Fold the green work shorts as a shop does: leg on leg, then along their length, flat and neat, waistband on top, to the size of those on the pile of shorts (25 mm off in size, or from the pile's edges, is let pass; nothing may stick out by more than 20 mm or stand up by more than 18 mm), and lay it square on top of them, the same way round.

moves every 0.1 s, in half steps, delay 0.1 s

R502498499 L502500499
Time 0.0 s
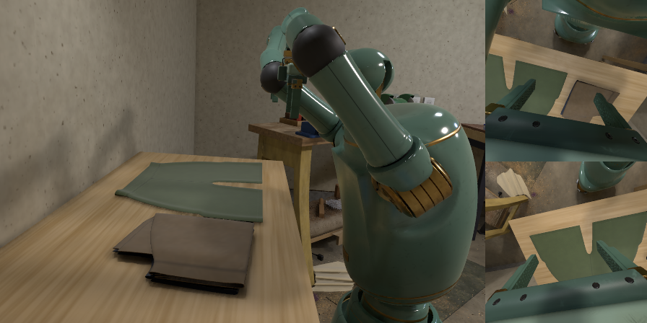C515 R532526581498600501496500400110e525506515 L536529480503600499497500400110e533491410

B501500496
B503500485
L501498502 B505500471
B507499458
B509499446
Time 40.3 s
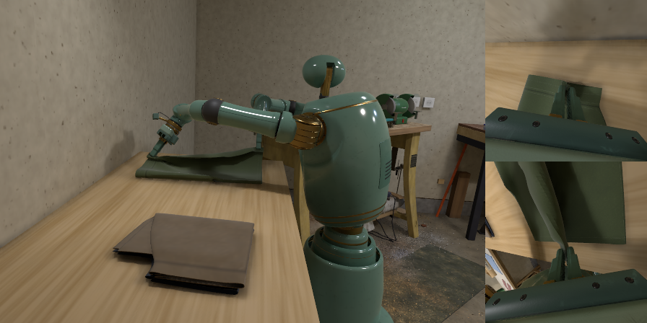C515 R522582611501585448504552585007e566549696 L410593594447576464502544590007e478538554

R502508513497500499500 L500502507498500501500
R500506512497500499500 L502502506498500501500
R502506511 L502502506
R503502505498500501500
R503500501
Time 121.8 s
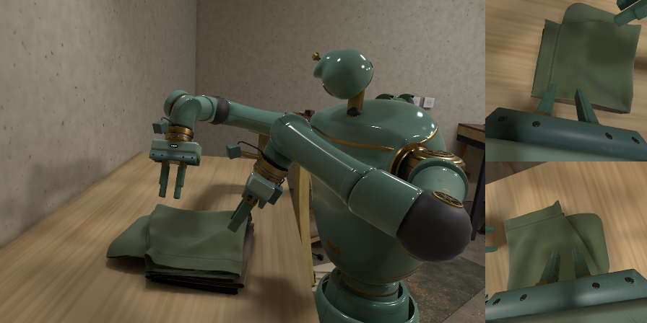C515 R463572438495589455401501513024e480534532 L498579417452587506511499599044e567547356

R502486544 L505500544498500497509
R504486543 L506500542499500498500
R502486539 L507500541501500497508
R501488535500498500500 L505500537
R503490534 L503502534501502497509
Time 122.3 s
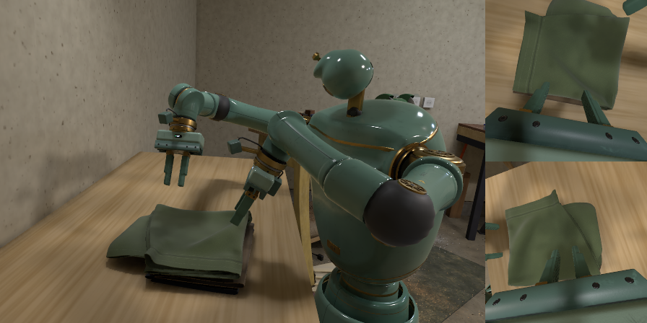C515 R464569448495589455401501513024e481533543 L500580428454589506511500599061e558545362

R503492529 L504502528
R503492522 L505500523499500498500
R502494513 L504498514
hold
hold
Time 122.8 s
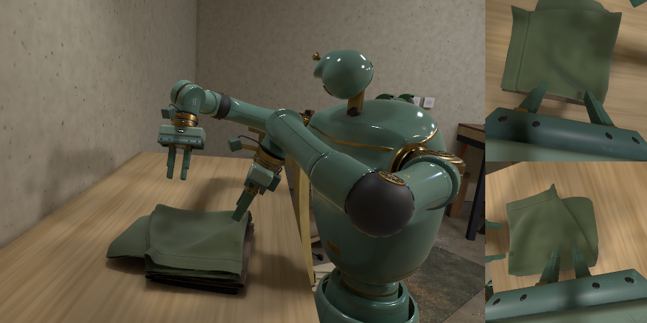C515 R464567455495589455401501512024e482533550 L500580435456589505512500599070e552544366

L500500500
hold
hold
L501502504499500496510
L501506509501500490500
L503510512498500487500
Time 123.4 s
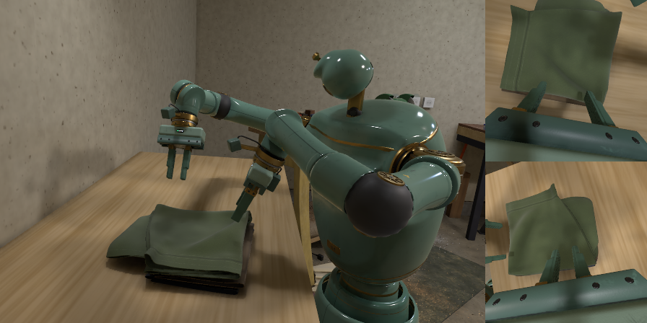C515 R464567455495589455401501512024e482532550 L500580435457590505512500599080e552544367

L503512512497500485500
L502514513499500484500
L503516512499500484500
L504518509499500484500
L504518507499500484500
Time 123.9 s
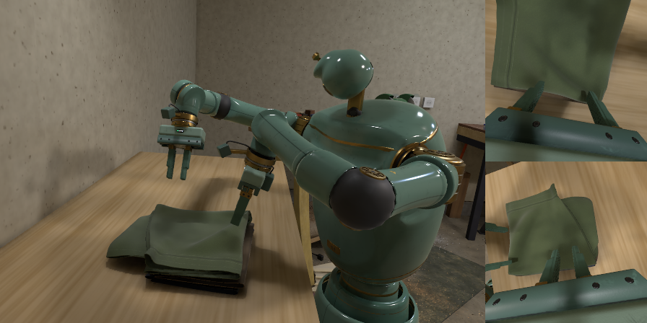C515 R464567455495589455401501512024e482532550 L500585438470595504512499599080e547544371

L505516504498500487500
L506512506499500491500
L506512506499500496500
L507514503
L509516503
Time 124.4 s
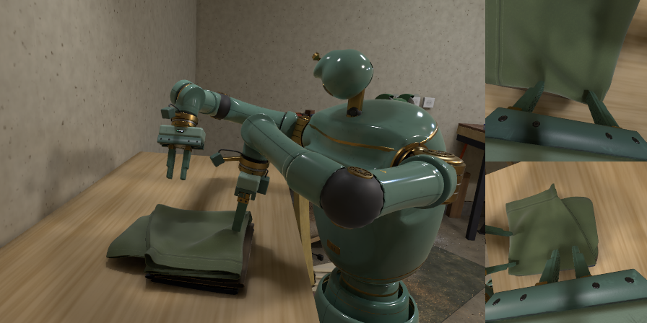C515 R464567455495589455401501512024e482532550 L501589440480598504511499599080e545545374

L509514503
L508512505
L508510505
L508508505
L507506503
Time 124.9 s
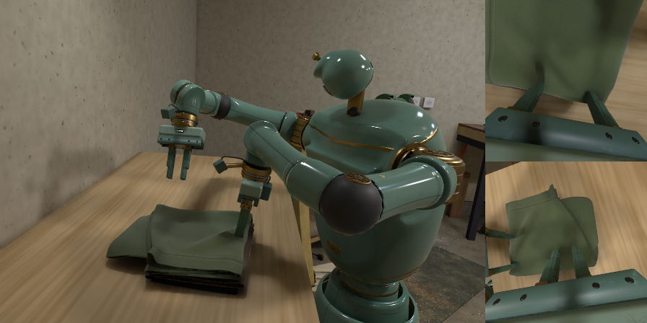C515 R464567455496589455401501512024e482533550 L503593441480598504512499599080e545548374

L504504502
hold
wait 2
L501502502
L501506502
L500508500
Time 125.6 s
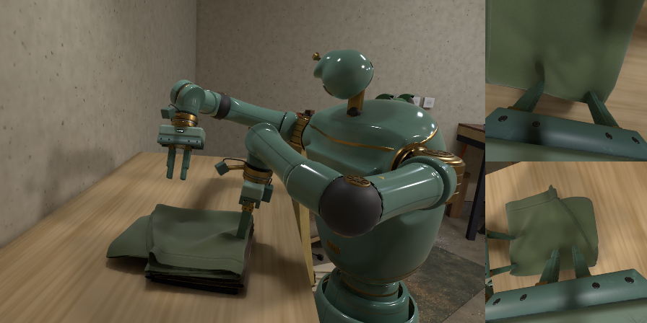C515 R464567455495589455401501512024e482533550 L504594441480598504511499599080e545548374

L500508500
L500508500
hold
hold
hold
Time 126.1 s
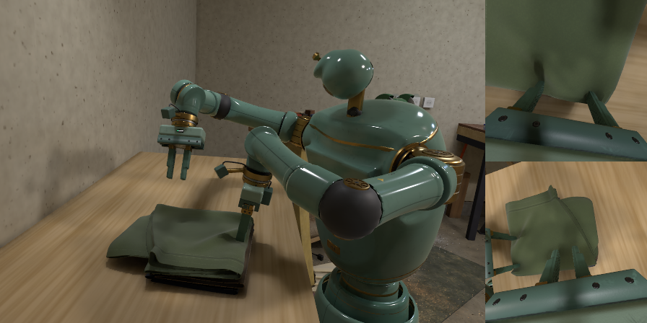C515 R464567455495589455401501512024e482532550 L504596441480598504512498599080e545550374

hold
L502504499
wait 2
L501488502497500502500
L503478501496498505500
L502470499498498508500
R503498501 L501464497499500510500
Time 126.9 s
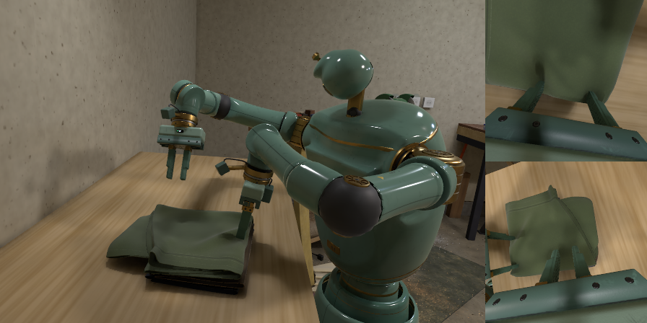C515 R464567455496589455401501512024e482533550 L504594441479598503511499599080e545548374

L500464493499500513500
L497466488500500514500
L492470481502500518500
L491474475503500522500
L490478471504500524500
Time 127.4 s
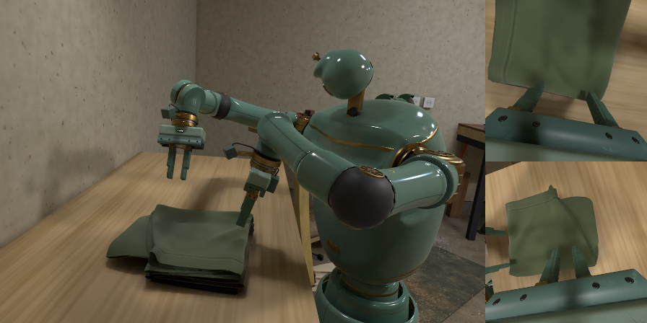C515 R464567455496589455401501512024e482533550 L503585438466594503511501599080e548544370

L488480467504500524500
L487482465503500522500
L488484467503500519500
L488486467502500518500
L488486467501500516500
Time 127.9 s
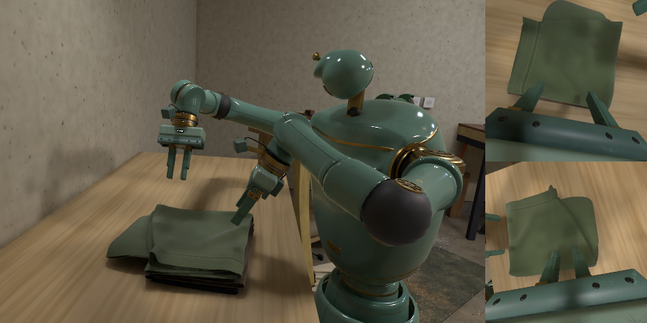C515 R464567455496589455401501512024e482533550 L500579430447585506511500599080e558546362

L490486471501500516500
L492486474502500513500
L494486476500500512500
L495490482501500509500
L498494489502500506500
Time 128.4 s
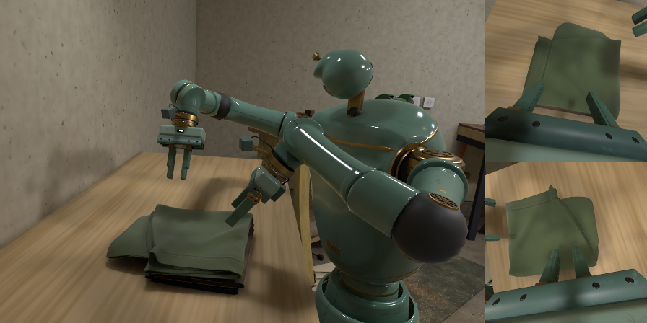C515 R464567455496589455401501512024e482533550 L497576422436577507511500599080e567548356

hold
L500498500
hold
hold
hold
L489502498499498496497
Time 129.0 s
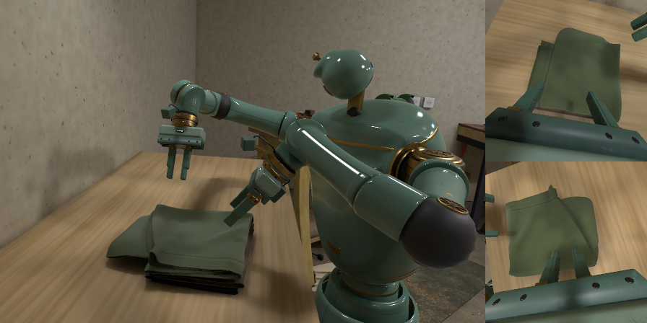C515 R464567455495589455401501512024e482533550 L496575420434575507511500599080e568549355

L478506495501494490494
L471508495501492487500
L467506493503492486497
L461508492503492483500
L456510491503490483497
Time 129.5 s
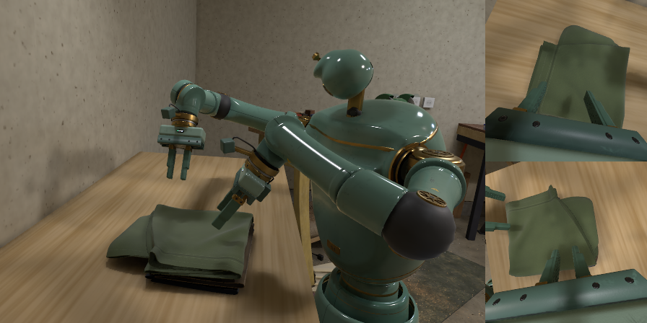C515 R464567455495589455401501512024e482532550 L489577418443582505505497600071e563548358

L451512491502490482500
L454512492502490482496
L451512491502488482500
L453510490502488482497
L453508490502490482500
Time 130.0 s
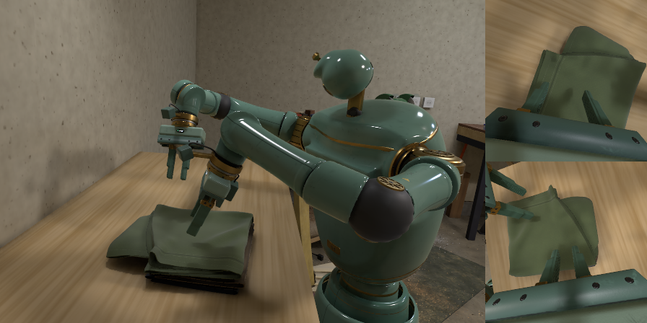C515 R464567455495589455401501512024e482532550 L476581416458591503494494600061e553546366

L454508492502490482497
L460508493502490484500
L464506492503492486497
L470504494501492487500
L476504496501494490500
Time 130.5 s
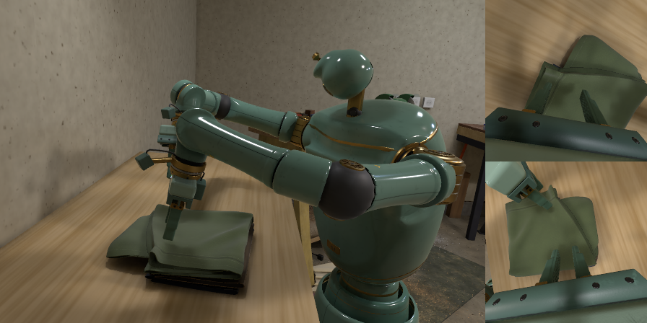C515 R464567455495589455401501512024e482532550 L464584413474596503485493599055e542543377

L486502497
hold
L502498499
hold
hold
L497506499500498500500
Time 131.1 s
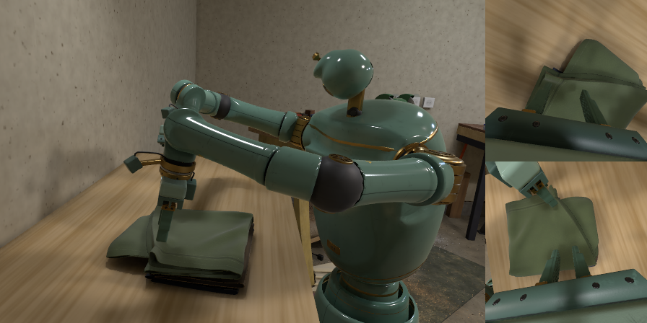C515 R464567455495589455401501512024e482532550 L462584413477597502483494598055e539542382

L493516497
L491522497
L492520495
L496518498
L496516498
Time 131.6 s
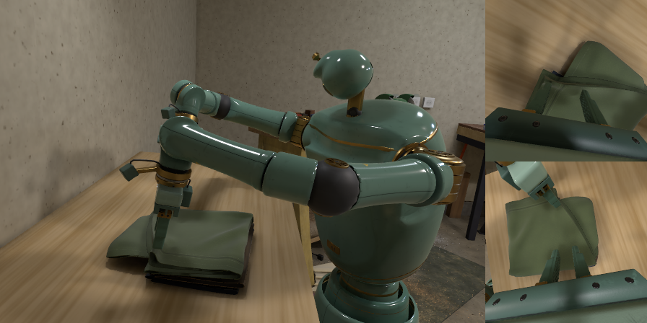C515 R464567455496589455401501512024e482533550 L460589412477597502482494598055e539544383

L494514499
L494514499
L494512499
L494510499
L494508499
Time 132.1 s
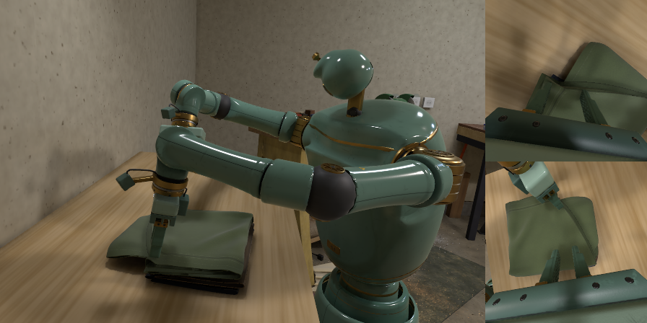C515 R464567455495589455401501512024e482533550 L458593411477597502482494598055e538547384

L496506501
L498504501
hold
hold
L502498499
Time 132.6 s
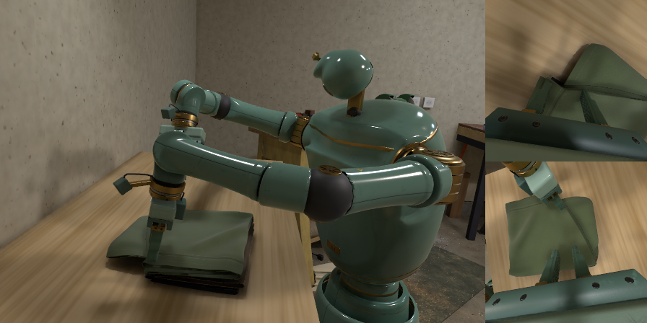C515 R464567455495589455401501512024e482533550 L457595411477597502482494598055e537548385

hold
L500502500
L500506500
L500508500
L500508500
L500508500
hold
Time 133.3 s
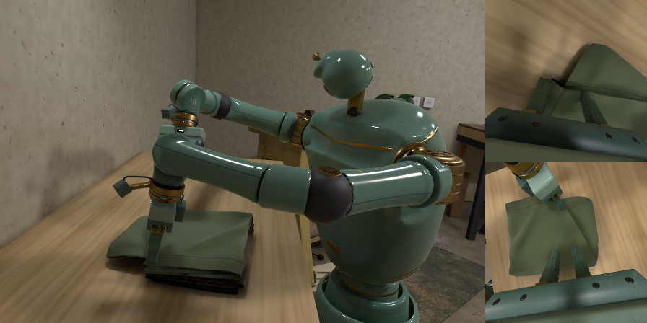C515 R464567455495589455401501512024e482532550 L457596411477597502482494598055e537549385

L500504500
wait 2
L502484499
L505468497503502501500
L508456497
L512450497501504502500
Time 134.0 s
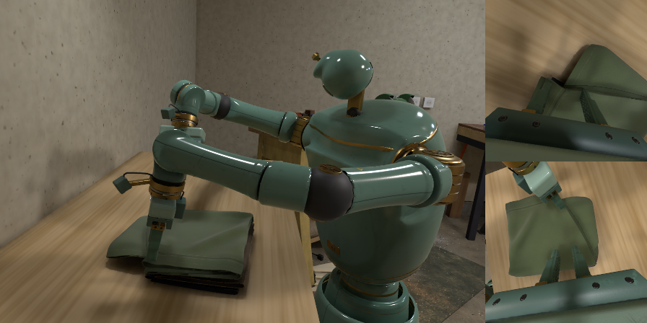C515 R464567455496589455401501512024e482533550 L457593411477597503482493598055e537547384

L516454499499508506500
L522460500498510511500
L524468501497514514500
L525474502496516512500
L528480506498514511500
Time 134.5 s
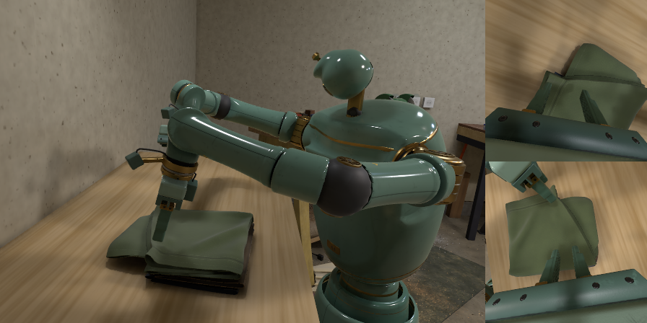C515 R464567455496589455401501512024e482533550 L461582411470595504491493599055e542542378

L528486506498512511500
L527492504499512510500
L521494503498510508500
L511496502
L504498502
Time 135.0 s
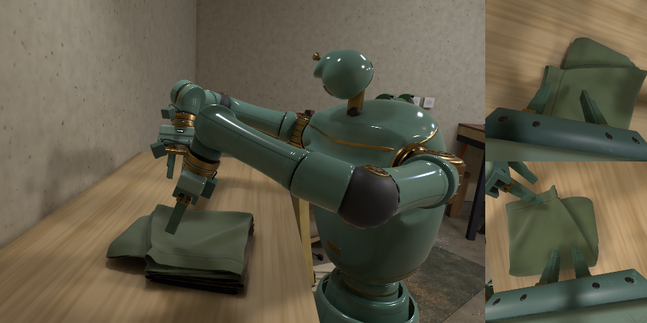C515 R464567455496589455401501512024e482533550 L468578412461592505503495600055e549543370

hold
hold
R498494501500500500515 L514498500501502504509
R494490502499500498529 L526496500500502507518
R494486502497500499500 L537494498499502510500
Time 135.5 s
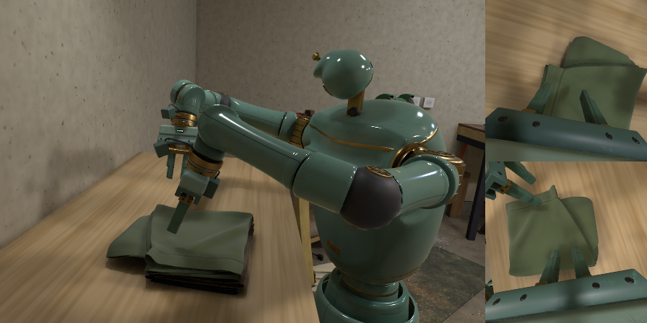C515 R463567455496589455401501512028e482532550 L469578412459591506504496600055e550543369

R493484504498500501514 L540492500500504512510
R492480505 L548490500500504514500
R491478504498502501514 L550490500500504514509
R491480504 L549490499500504514500
R489482505498500501515 L552490499499504513509
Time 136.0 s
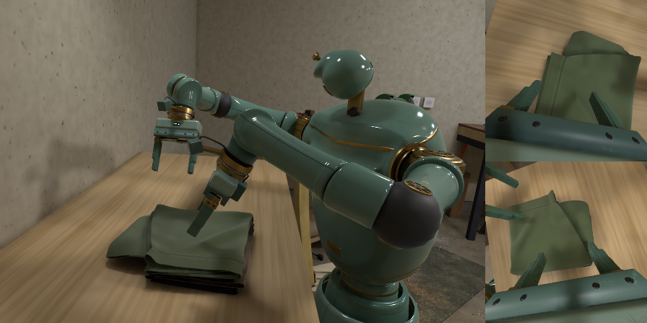C515 R461563456496589454401501512080e482531550 L479576412450586506507497600092e560545360

R491480504497500499500 L549492499499504513500
R493482504497500499514 L543492500499504513509
R493484504 L537492502499504510500
R495488503 L530494502500504507500
R498492501 L517498501501502504500
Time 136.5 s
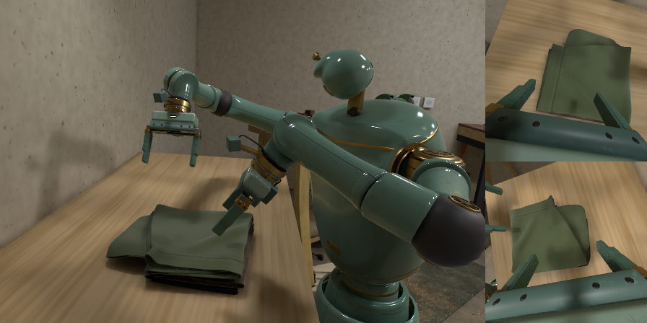C515 R458558457495588452401502513110e483530550 L493574412439579508511499599110e572547353

hold
hold
R500500500
L500498500500500500484
L488500496499500496500
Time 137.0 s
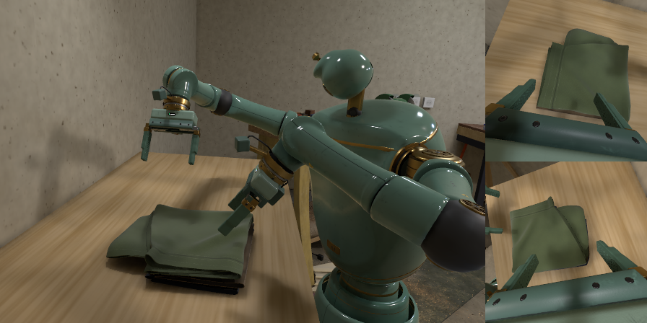C515 R458557457495588452401502513110e483529550 L495574412437577508512499599110e574548353

L475502495499500491483
L467502493498500489500
L460502490498500487484
L456506488497500485500
L453508490497500485484
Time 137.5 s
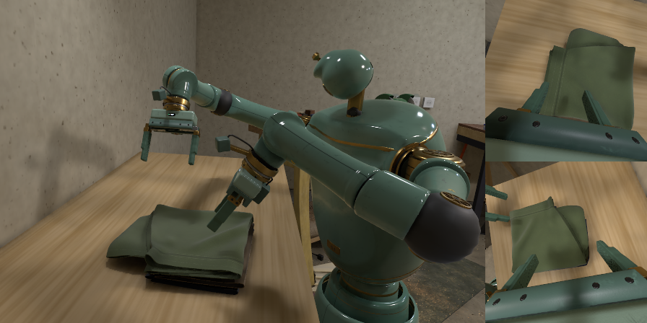C515 R458557457495588452401502513110e483529550 L489574410443582508512499599064e568546356

L450510490498500482500
L449512488497498481483
L450514490495498482500
L456518491496500483484
L460522493498500482500
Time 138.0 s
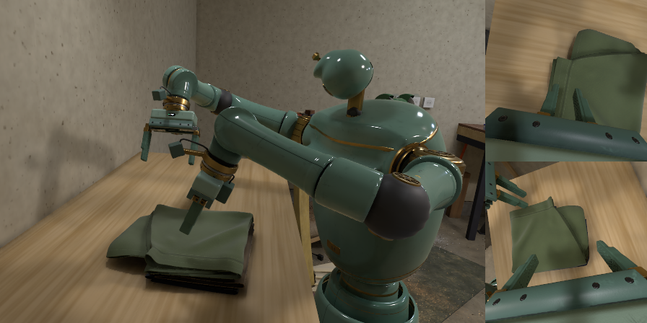C515 R458557457495588452401502513110e483529550 L474578407460591505511499599028e555543364

L463526495498500482500
L467526497496500483500
L473526499497500485500
L476524499497500488500
L480522499498500489500
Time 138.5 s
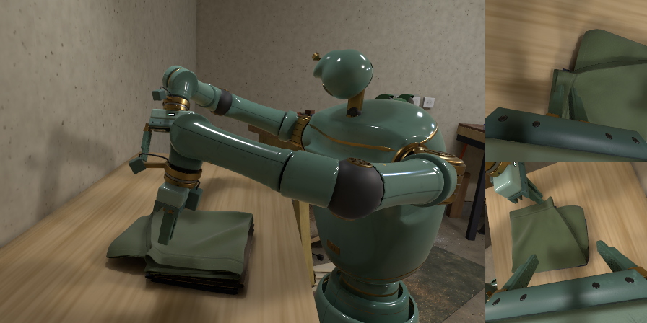C515 R458557457495588452401502513110e483529550 L464586406476597504512499599012e544542376

L488520500
L494518502
L493516500
L491514501
L492512503
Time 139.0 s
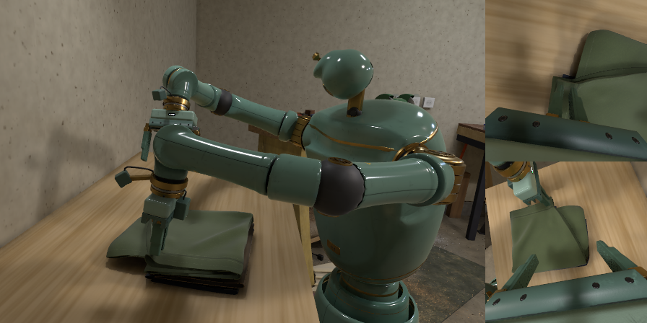C515 R458557457495588452401502513110e483529550 L461591405481598503512499599012e540543381

L494512502
L494510502
L494508502
L497506502
L498506501
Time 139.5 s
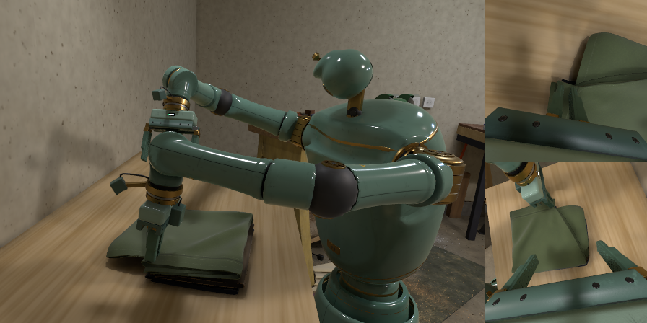C515 R458557457495588452401502513110e483529550 L458595406481598503512499599012e538545383

hold
hold
hold
L500500500
L498504501
L498508501
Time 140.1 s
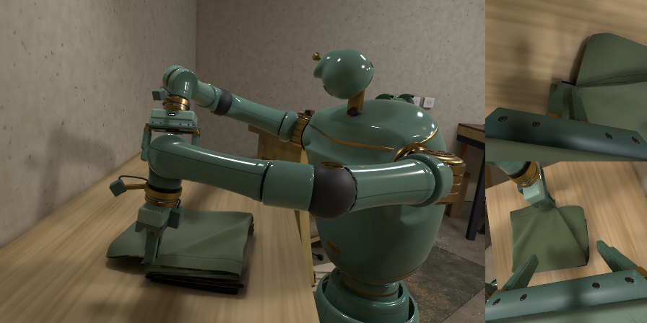C515 R458557457495588452401502513110e483529550 L458596406480598503512499599012e538546384

L498510501
L498508501
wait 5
L498506501
hold
hold
L499486498
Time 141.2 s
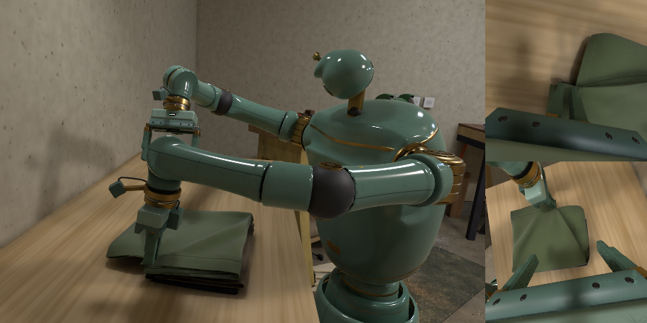C515 R458557457495588452401502513110e483529550 L457597406481598503512499599012e537546384

L499472498499498503500
L503460501499498506500
L508452502500500507513
L516452502502500511500
L522458505502500513515
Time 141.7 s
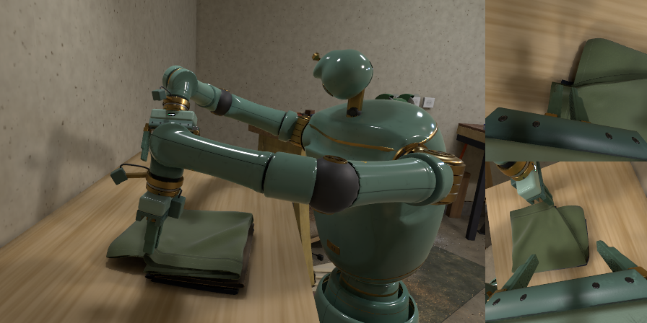C515 R458557457495588452401502513110e483529550 L458589406477597503511500599025e539542382

L530466506503500515500
L534470509503500515515
L537478509503500515500
L535486510503500515515
L533490510502500511500
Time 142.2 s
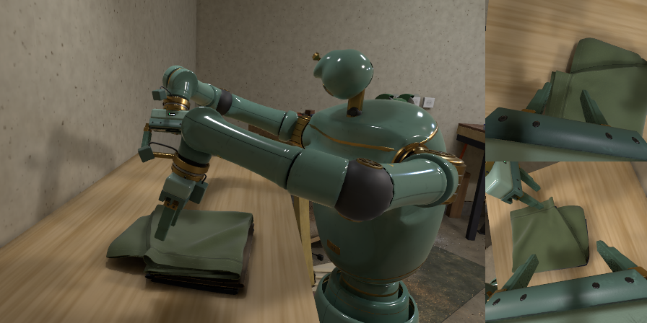C515 R458557457495588452401502513110e483529550 L465580408464593504511500599055e548541371

L526492507501500509500
R501498502 L515496505
hold
hold
R507498507498500501500 L512496497501500502510
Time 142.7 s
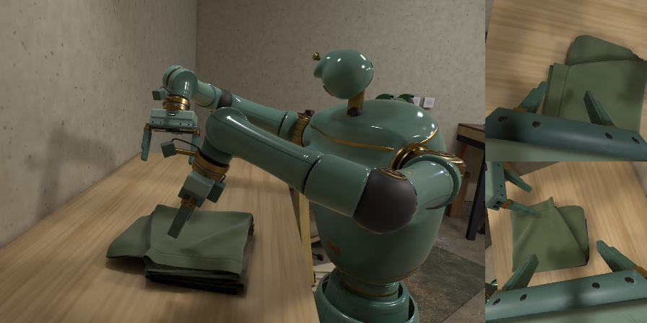C515 R458557457495588452401502513110e483529550 L471578409457590505511500599070e553542366

R514496515496500501500 L523492492502500506520
R521496522494500502500 L533488488501500509500
R525496527494500502500 L536486486501502509510
R526494529494500502500 L541486483501502509500
R529494529493500500500 L546484482502500511510
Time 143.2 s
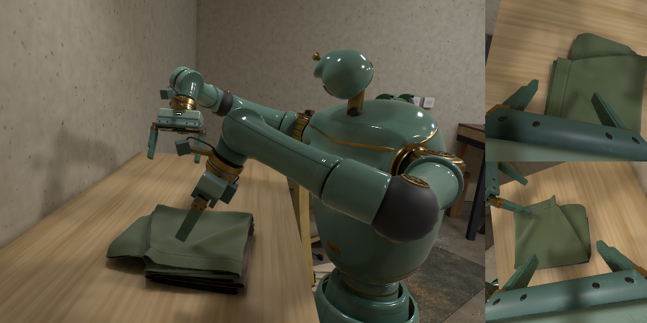C515 R462556462494586449401501513110e484531557 L477576407452588506511499599100e560543361

R529494529493500500500 L547484481502500511500
R529494529493500500500 L547484481501500509500
R526496529493500500500 L544484483501500509500
R525498527494500502500 L540486484501500509500
R521496522496500501500 L535490487502500506500
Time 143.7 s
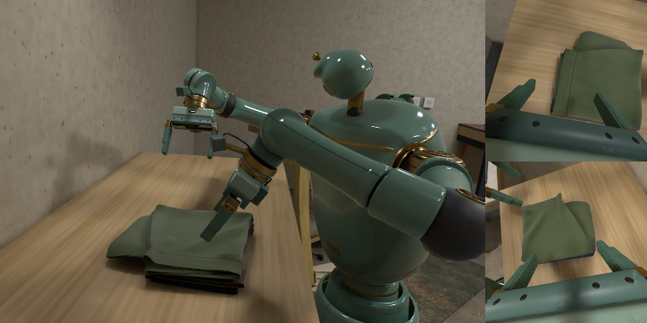C515 R469555469493582443401501513110e488534568 L489572402443582507511499599110e574545353

R516496518497500499500 L527492490502500506500
R509498511 L516496495
hold
hold
hold
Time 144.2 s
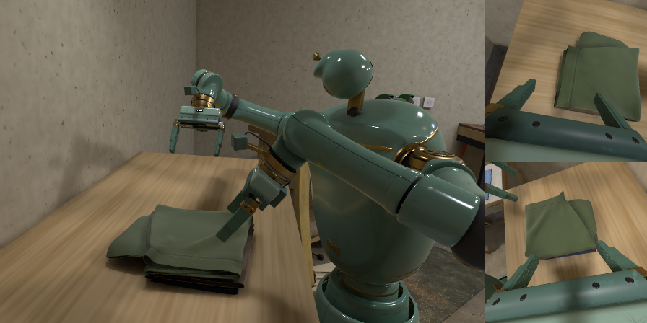C515 R472555473493580441401501513110e490535573 L495570399440579508511499599110e581546350

L504490488
L508480476
L510474465
L511472459
L514468455
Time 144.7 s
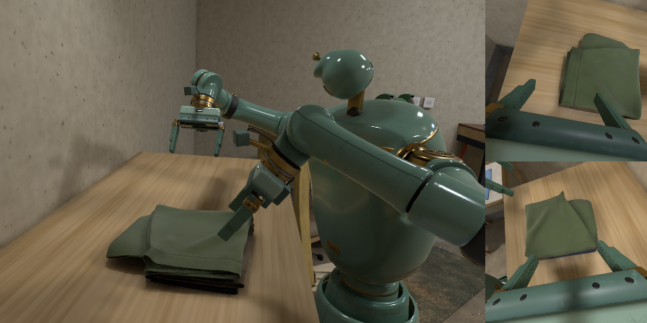C515 R472555473493580441401501513110e490535573 L496568396440580508511499599110e585545349

L513466454
L513468454
L512470456
L510474465
L507478471
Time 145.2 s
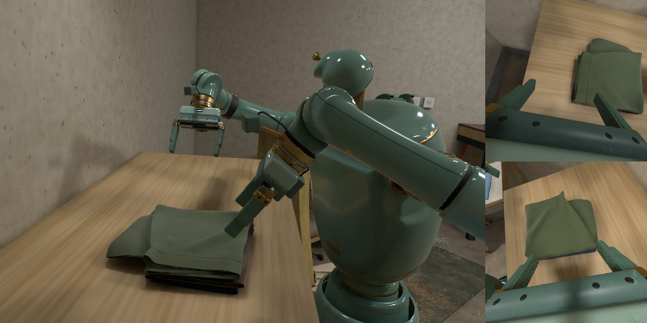C515 R472555473493580441401501513110e490535573 L499558382440580508512499599110e592543348

L503486483
hold
hold
L501500502
hold
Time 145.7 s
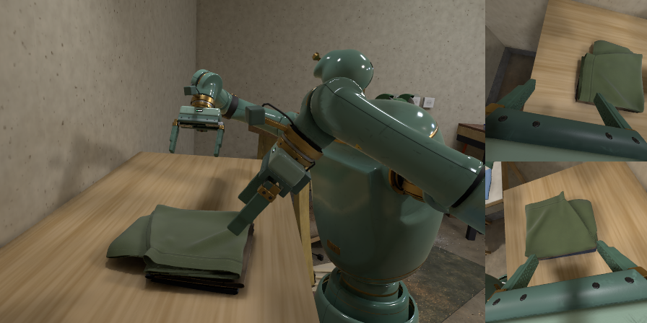C515 R472555473493580441401501513110e490535573 L500556378440580508512499599110e594542347

hold
hold
hold
hold
hold
